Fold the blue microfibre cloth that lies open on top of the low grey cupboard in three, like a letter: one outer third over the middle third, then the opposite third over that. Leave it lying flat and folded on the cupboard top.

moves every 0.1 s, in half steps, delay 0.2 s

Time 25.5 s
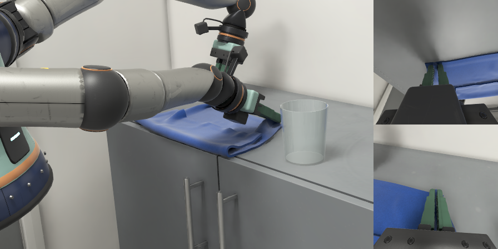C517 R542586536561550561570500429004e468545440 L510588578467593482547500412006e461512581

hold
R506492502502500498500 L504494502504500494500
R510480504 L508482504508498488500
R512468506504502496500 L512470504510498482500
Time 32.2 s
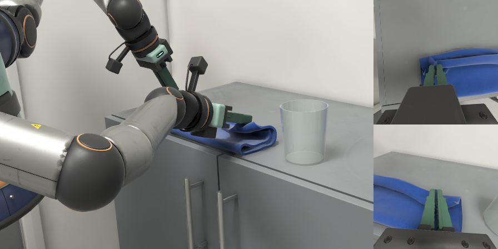C517 R525581519561534572576500435004e468559408 L492580562539588527557500418004e425495592

hold
hold
R496498498506494496500e488526492 L498498498498496500500
R494494498512490492500e474556488 L496496496498494500500
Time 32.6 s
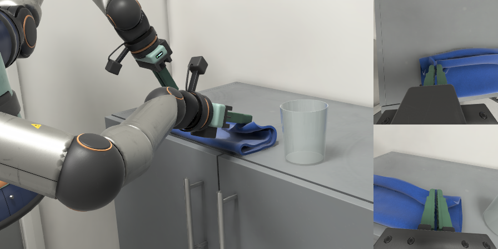C517 R525581519561534572576500435004e468559408 L492581562539588528557501418004e425495592

R494490494516488488500e464570488 L494494494500492502500
R490490492518488486500e460568488 L492494494500492502500
R490492492522492486500e450572496 L490496494498492502500
R490494492522496486500e444574506 L492498494498494502500
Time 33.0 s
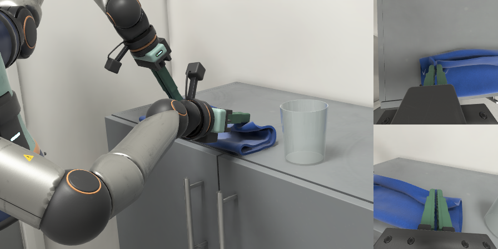C517 R523579518557522579581500442004e461573406 L490579560537588529561500421004e426494591

R490496492520498486500e452558508 L492500494500494502500
R494498494514498488500e466536506 L494500496500496500500
R496500496508500494500
hold
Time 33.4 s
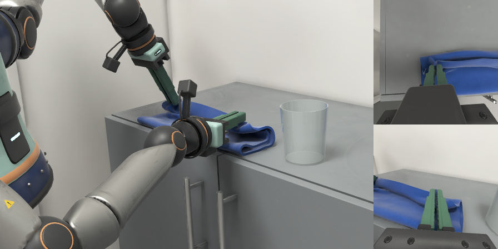C517 R521579517556505583583500444004e451585407 L489579559536589530564500423004e427494591

R500500500
hold
hold
hold
R500500500500498500536 L498500498498500502536
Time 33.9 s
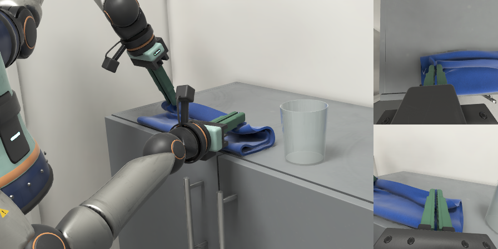C517 R521579517557503582582500443004e450586408 L489579559536589530564500423004e427494591

R498498498 L498498498496500504500
R498498492500498500500 L492498500494498506500
R496494486 L488494500494500508500
R494488484496496502500e506492478 L482490500490500514500
R492482482492496504500e512484476 L480484498484500520500
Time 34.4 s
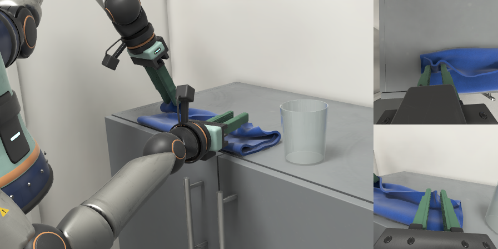C517 R521578515556503583583500444029e450585405 L487579559532591527564500423031e424494592

R490478486488498508500e518474476 L482480494482502522500
R490474488484500512500 L486476494482502524500
R488470488474502518500 L484470494480504528500
R486466486466504522500 L482464494478504528500
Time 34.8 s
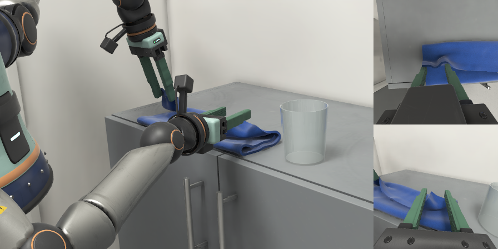C517 R519574512554512583584500446040e454580400 L483575558519597515564500423040e420496593

R486468486464506524500 L482462494480504524500
R488474486466508524500 L484466496486506518500
R492480488472506520500 L488474500490504514500
R494486490480504514500 L492482502494502510500
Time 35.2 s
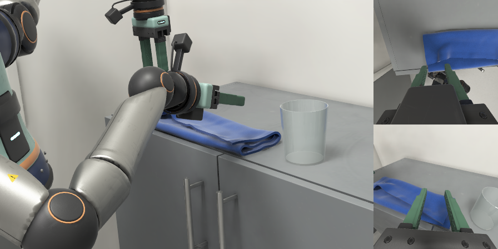C517 R516567509553540575582501442040e464567402 L480567557500600500561500421040e419498594

R496492494490502506500 L496492500
R500498498 L498498500
L500500500500500500500
hold
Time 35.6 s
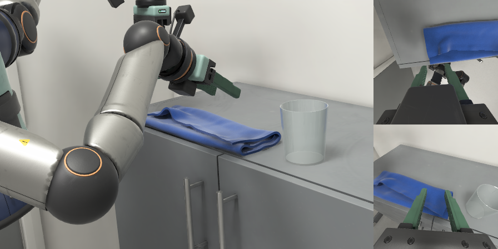C517 R515564507551553568580500440040e467561403 L478564557494600496560500420040e419498594

hold
hold
L508514498500500500508
L518530494498500502500
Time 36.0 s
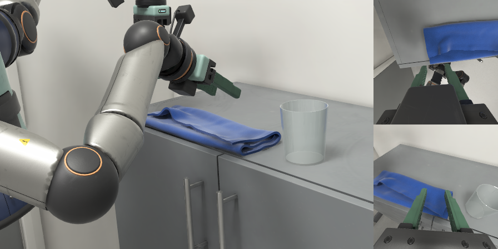C517 R515564507551553568580500440040e467561403 L478564557494600496560500420040e419498594

L526542490498498502500
L530548490
L530554490500500502500
L524556492498500502500
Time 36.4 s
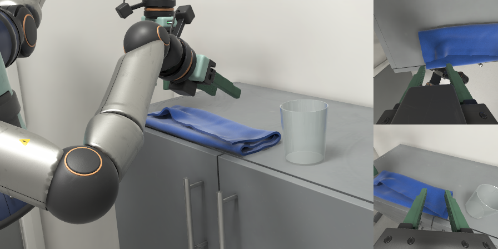C517 R515564507551553568580500440040e467561403 L483572555493600495560500420048e427499594

R500500500 L516550494
L508542498
L502530500
L500520500
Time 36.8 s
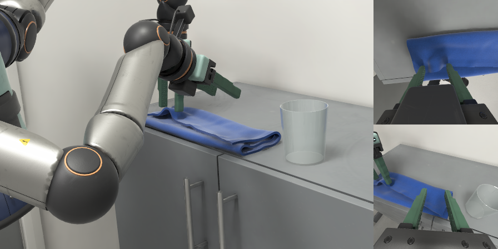C517 R515564507551553568580500440040e467561403 L487583553492599494560500420048e434500592

hold
hold
L500500500
hold
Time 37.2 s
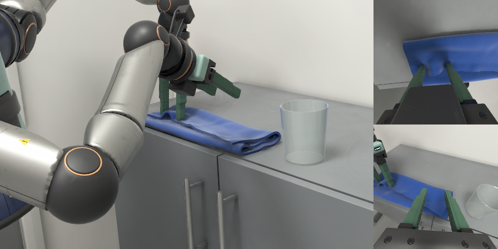C517 R515564507551553568580500440040e467561403 L487586553492600494560500420048e435501593

L500502500498500502490
L500502500498500502490
L500504498500500502490
L500504498500500500490
L500502500500500500490
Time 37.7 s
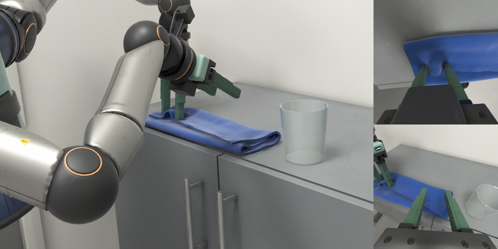C517 R515564507551553568580500440040e467561403 L487586553491599493560500420034e436501592

L500500502500500500490
L500500500500500500490
L500502500500500500490
L500502500500500500491
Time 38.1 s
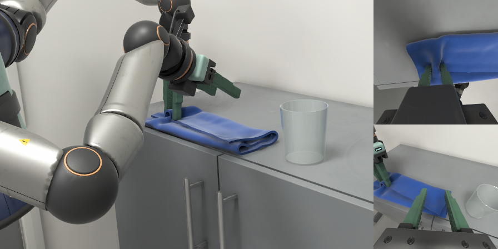C517 R515564507551553568580500440040e467561403 L487586553491599493560500420015e436501592

L500500500500500500494
L500500500500500500494
L500502500500500500495
L500502500500500500540
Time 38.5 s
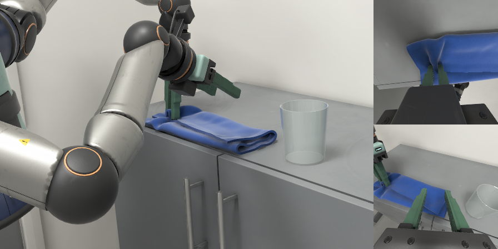C517 R515564507551553568580500440040e467561403 L487586553491599493560500420009e436501592

hold
L500502502
L500502502500498498500
L498500502
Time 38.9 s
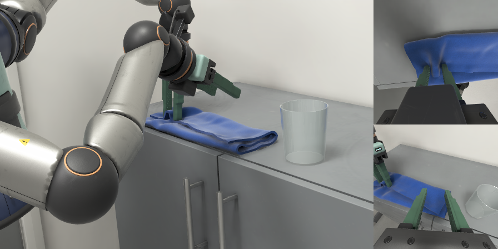C517 R515564507551553568580500440040e467561403 L487586553491599493560500420036e436502593

L498498502500500500500
hold
L500494500
L500490500
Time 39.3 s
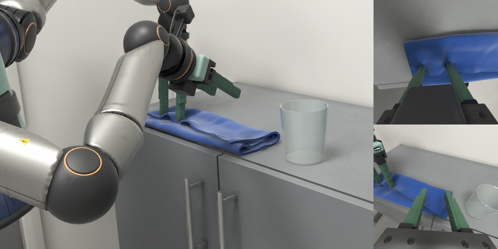C517 R515564507551553568580500440040e467561403 L487586554492599493560500420049e435502593

hold
hold
hold
L498502498
L496506494
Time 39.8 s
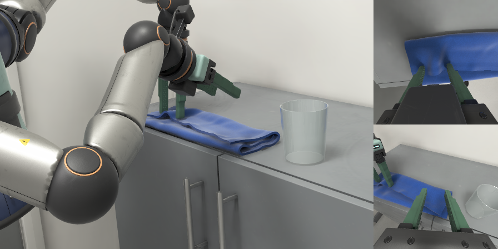C517 R515564507551553568580500440040e467561403 L487585554492599493560500420049e434501593

L496504496502502500500
hold
L498500500500500500500
hold
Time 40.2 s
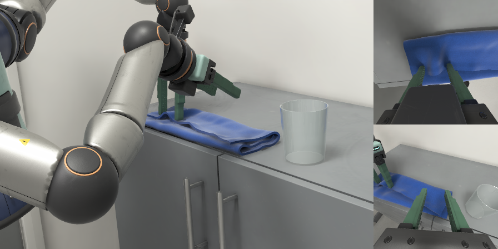C517 R515564507551553568580500440040e467561403 L486586553492599494560500420049e435501593

hold
L504502496500500500490
L506500492500500500490
L506496492500500500490
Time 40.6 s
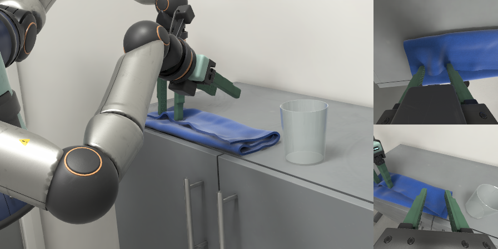C517 R515564507551553568580500440040e467561403 L487586552492599494560500420044e435501593

L506494494500500500490
L504496496500500500490
L502498498500500500490
L500500500500500500490
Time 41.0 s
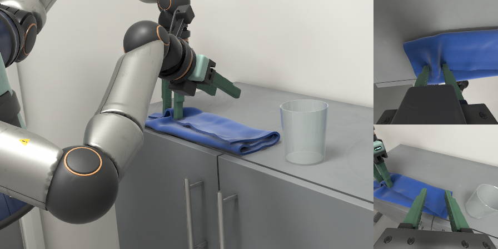C517 R515564507551553568580500440040e467561403 L488585551491599494560500420029e436500591

L500500500500500500490
L500500500500500500491
L500500500500500500494
L500500500500500500494
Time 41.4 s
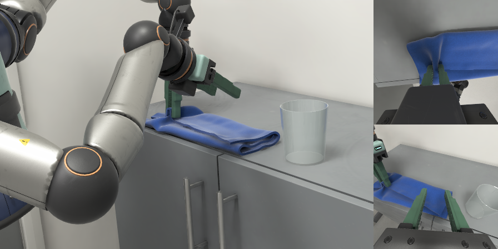C517 R515564507551553568580500440040e467561403 L488585551492599494560500420011e436500591

hold
L500500500500500500511
L498494500498500500500
L498488500
L498490500
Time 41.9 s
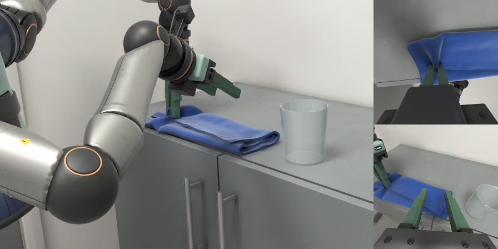C517 R515564507551553568580500440040e467561403 L488584551492599493560500420019e436500592

hold
hold
hold
hold
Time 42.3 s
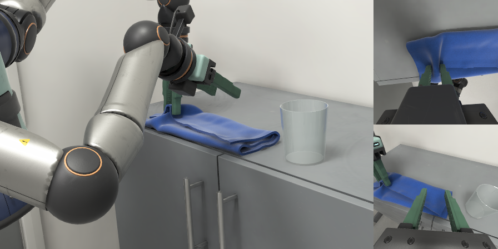C517 R515564507551553568580500440040e467561403 L487583551492599493560500420019e435500592

hold
L500500498500500500513
hold
hold
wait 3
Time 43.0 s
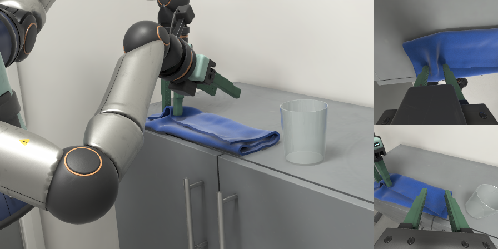C517 R515564507551553568580500440040e467561403 L487583551492599493560500420032e435500592

L496498500502498500500e498492496
L494498500e494492498
L496498498e496496500
hold
hold
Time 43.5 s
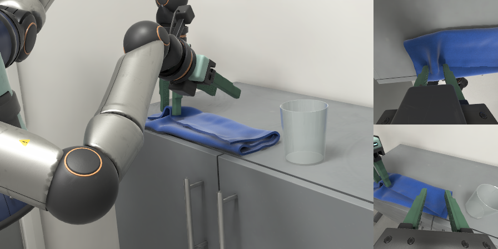C517 R515564507551553568580500440040e467561403 L487583551492599494560500420032e435499591

hold
L502500502500502500468
L502498502
hold
hold
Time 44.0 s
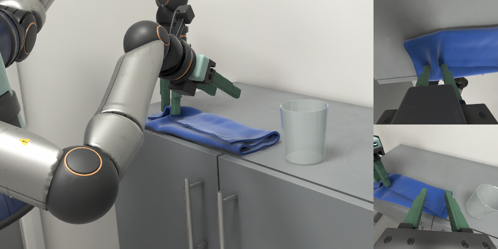C517 R515564507551553568580500440040e467561403 L487583551492599494560500420018e435499591

hold
hold
hold
L502492498
L504486498
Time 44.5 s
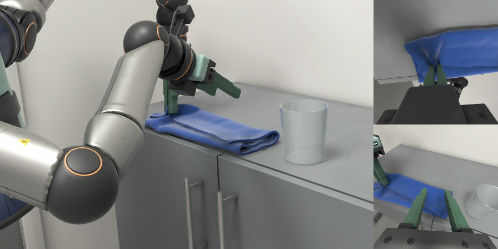C517 R515564507551553568580500440040e467561403 L487582551492599494560500420005e435499591

L504482498
L504484498
hold
L500498500
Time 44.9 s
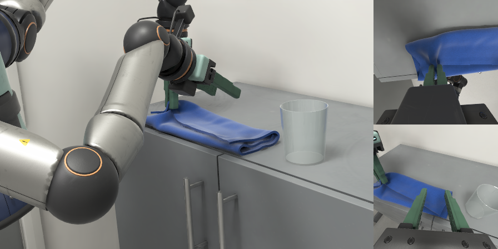C517 R515564507551553568580500440040e467561403 L488579550492599494560500420005e435498591

hold
hold
R480502514500496500460
R458506528500490500500
R436510544500486500500
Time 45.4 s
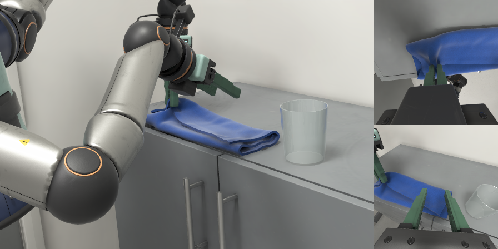C517 R512565509549553569581500442033e467561404 L488579550492599494560500420005e435497591

R422514554502482500500e498510524
R420518560502480500500
R428522564502482498500
R436532570502484498500
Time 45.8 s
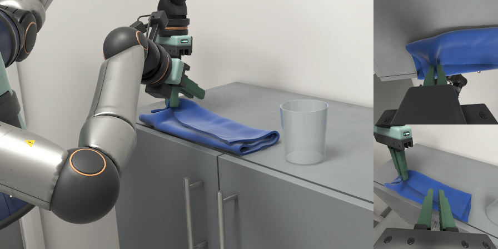C517 R498567519541552575588500452002e466564409 L488579550492599494560500420005e435497591

R448542572502486500500
R462544564502492500500
R474542554
R486536538
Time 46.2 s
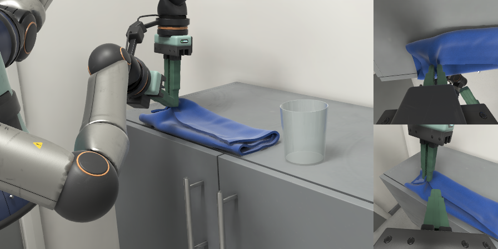C517 R486577536534551579592500460000e464569420 L488579550492599494560500420005e435497591

R496530522
R500518508
R500506502
hold
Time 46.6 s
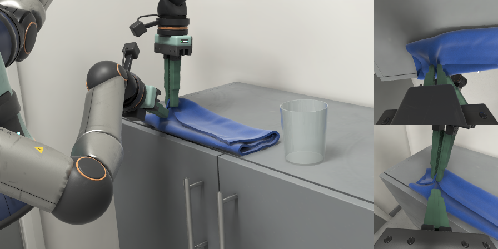C517 R485582540534550579592500460000e461572425 L488579550492599494560500420005e435497591

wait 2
R500504502
R502508504
R502510504
R502510502
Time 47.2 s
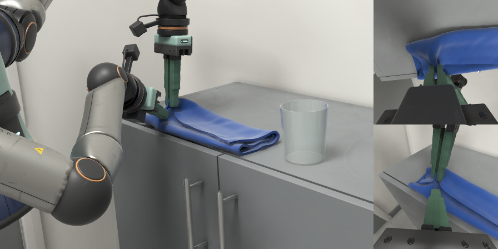C517 R485583541534551579592500460000e461572425 L488579550492599494560500420005e435497591

R500510502
R500512500
R500510500
R502508498
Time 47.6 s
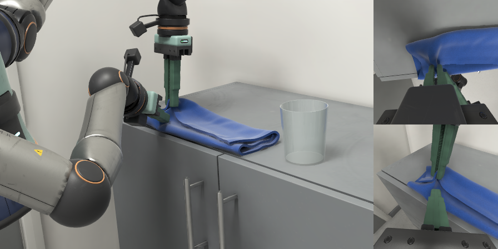C517 R485585541534551579592500460000e460573425 L488579550492599494560500420005e435497591

R500508500
R500510500
R500510500
R500510500
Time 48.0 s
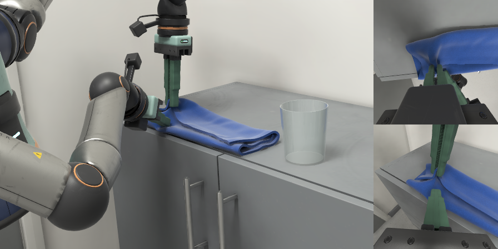C517 R485587541534550579592500460000e460574425 L488579550492599494560500420005e435497591

R500512500500500500500
R500512498
R500500500
hold
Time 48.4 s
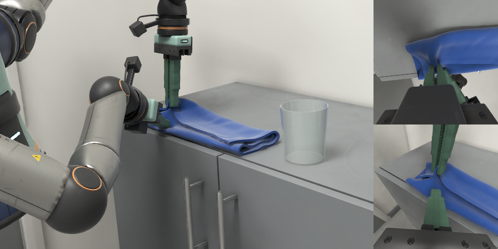C517 R485588541534549580592500461000e459575424 L488579550492599494560500420005e435497591

hold
hold
hold
R500502500500500500500
hold
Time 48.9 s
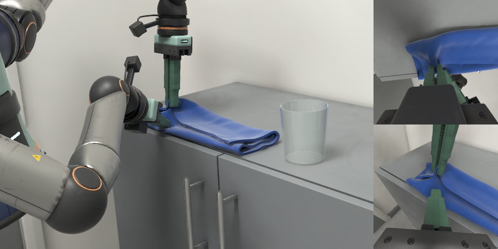C517 R485588541534550580592500460000e459575425 L488579550492599494560500420005e435497591

R500504498
R500506498 L500498500
L500492500
L502486500
L502484502
L500484502
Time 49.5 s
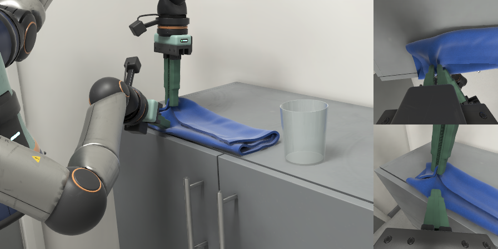C517 R485588541534549580592500461000e459575424 L488578550492599494560500420005e434497590

L500484500
L502486500
L502490502
hold
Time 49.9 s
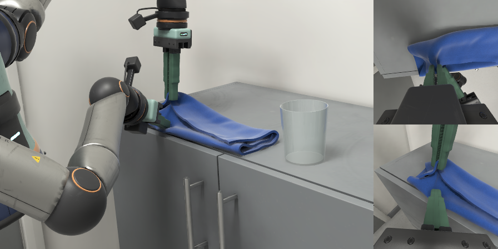C517 R485588541534549580592500461000e459575424 L488574550492599494560500420005e434496590

hold
hold
hold
R498492498496500502536 L502498502492500510500
R496480500494500502500 L504496504482500522500
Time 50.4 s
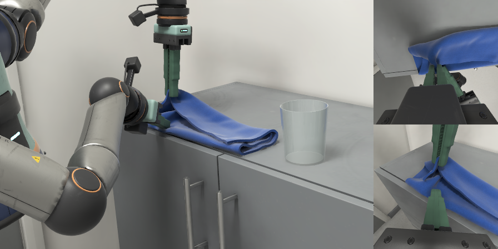C517 R485588541534549580592500461000e459575424 L488573550492599494560500420005e433496590

R490472514492500502500 L506494506476500530500
R488472528492502502500 L506492506476500532500
R504482538494502502500 L510490508484500522500
R524498542496500502500 L514490508492500512500
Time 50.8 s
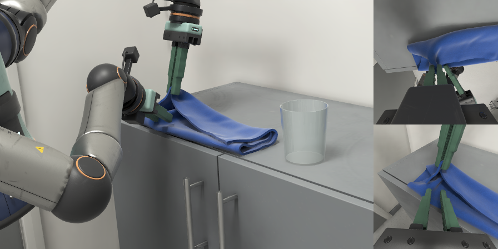C517 R483583544534554577592500460028e461571430 L489572551472594479560500420005e441499589

R528510534
R520518522 L502498502
R510520510 L500500500
R502520504
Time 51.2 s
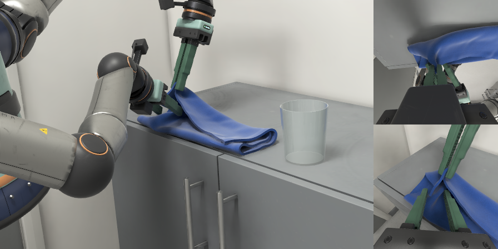C517 R488585551533556576592500460036e461567437 L491571552467591475560500420005e444499588

R500518500
R500516500
hold
hold
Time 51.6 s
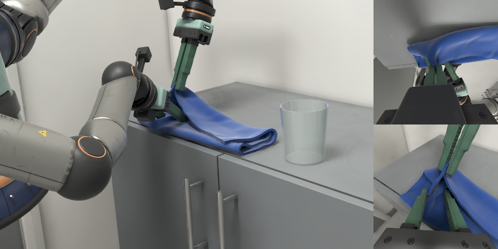C517 R488588552533555577592500460036e460569437 L491571552467591475560500420005e444499588

R500508500
hold
Re508488498
Re520468492
Re526456492
Re526450494
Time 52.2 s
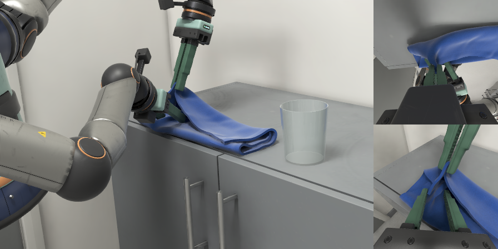C517 R488588552534555577592500460036e462566436 L491571552467591475560500420005e444499588

R498510498e524448496
R498510498498500502526e522444498
R494510504498506502500e510464510
R488510510498516502500
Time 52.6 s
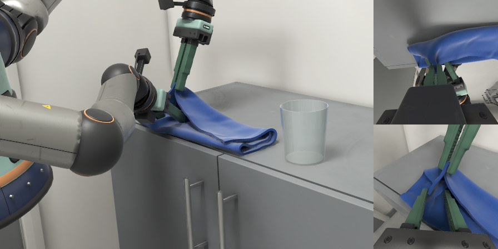C517 R488588552534554577592499460036e467555435 L491571552467591475560500420005e444499588

R488510512498518502500
R492508510498514502500
R496508504498510502500
hold
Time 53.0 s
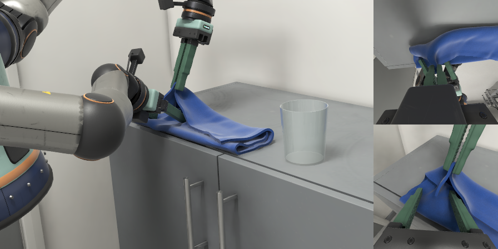C517 R487588554541554573587500451061e465555439 L491571552467591475560500420005e444499588

hold
hold
R498500498498498502500
R494490490498494502500
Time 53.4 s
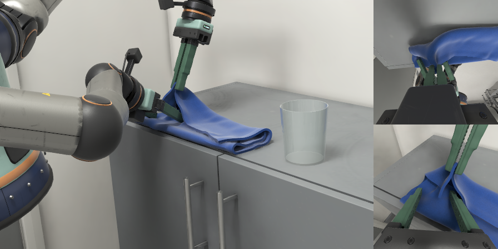C517 R486588554543554572586500449061e465556440 L491571552467591475560500420005e444499588

R484482464498490502500
R474478440498488502500
R484480426
R504486422e518486424 L500500500502500500500
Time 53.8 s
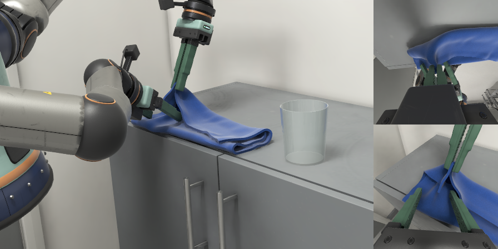C517 R482584545538555574589500455062e468554432 L491571552467591475560500420005e444499588

R526490424498504498500 L498502502508502500500
R542490428496508496500 L496506502516502500500
R554494436496512496500 L494508502524502502500
R562498440498512496500 L492508500530502502500
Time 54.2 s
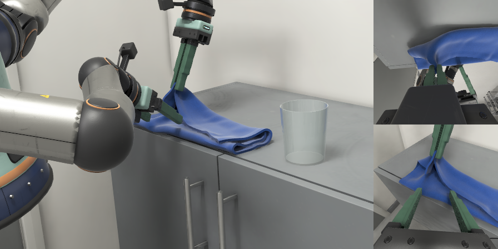C517 R487582530541556572588498452062e471551417 L491571552467592481559505420005e444497586

R562504452498510496500 L490510500532502502500
R558508464498508496500e500490472 L490508500530504502500e518480472
R546514478 L492508502526504502500e518494482
R532516488 L496506500520502500500
